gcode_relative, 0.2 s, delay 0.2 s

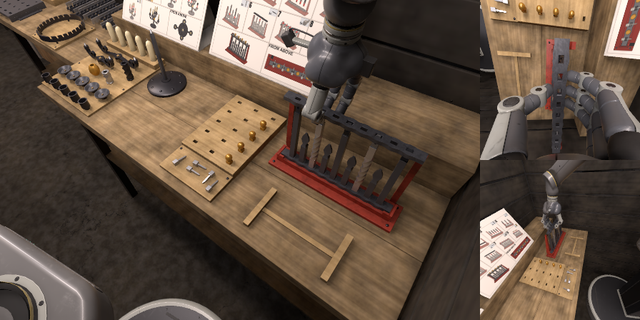R 650 -215 238, 11 4 -99, 98 -16 11, 20, tips 0 -24 175, 30 20 178, 0 20 178, -30 20 178. Base. Camera 170 -303 668, 52 33 -79, 47 -88 -6

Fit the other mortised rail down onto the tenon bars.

G91 G1 X1.7 Y-1.8 Z1.0 A0.7 B1.6 C-0.8 S5.8
